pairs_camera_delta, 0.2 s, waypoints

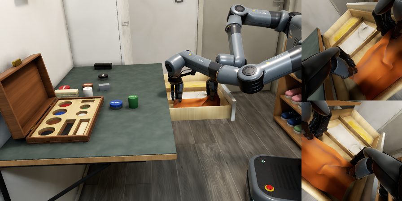R 316 -15 1341, 4 97 25, -13 -24 96, 0, tips 22 39 124, 24 56 124, 6 54 123, -14 59 121. L 146 -8 1343, 4 97 25, -12 26 -96, 0, tips 23 -40 123, 24 -56 124, 6 -53 123, -14 -60 121. Base. Camera 1296, -4 -91 -41

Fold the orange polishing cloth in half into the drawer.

R: position x=+0 y=+3 z=+10 rotation rx=-0.5 ry=+0.1 rz=-0.1 thumb thumb_x=+0 thumb_y=+4 thumb_z=-2 index index_x=-1 index_y=-3 index_z=+0 middle middle_x=+0 middle_y=-1 middle_z=+0 ring ring_x=+0 ring_y=+0 ring_z=+0 | L: position x=+2 y=+3 z=+9 rotation rx=-0.5 ry=+0.1 rz=-0.1 thumb thumb_x=+1 thumb_y=-4 thumb_z=-1 index index_x=-1 index_y=+3 index_z=-1 middle middle_x=+0 middle_y=+0 middle_z=+0 ring ring_x=+0 ring_y=+0 ring_z=+0 | base forward=+0 left=+0 turn_left=+0.0
